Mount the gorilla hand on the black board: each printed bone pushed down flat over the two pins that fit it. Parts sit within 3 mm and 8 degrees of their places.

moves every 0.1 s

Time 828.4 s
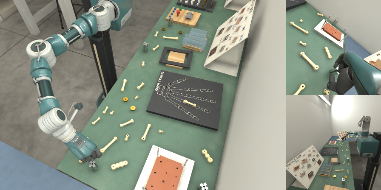C553 R446702324500600500585500447012t517528607i517566608m506543574r490540566l479539560e396644411

R459523498500505500500
R471522498500504500500
R483516499
R491509500500502501500e502513500
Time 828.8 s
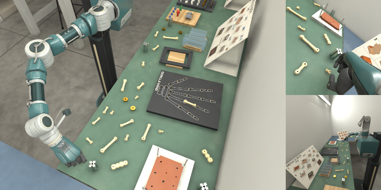C553 R433710323500600500582500443012t517528607i517566608m506543574r490540566l479539560e394646413

R497503501
hold
hold
R501499501
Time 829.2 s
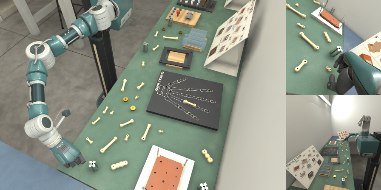C553 R431712322499600500581501442012t517528607i517566608m506543574r490540566l479539560e393649413

hold
hold
R508506500
R515512499500501500500
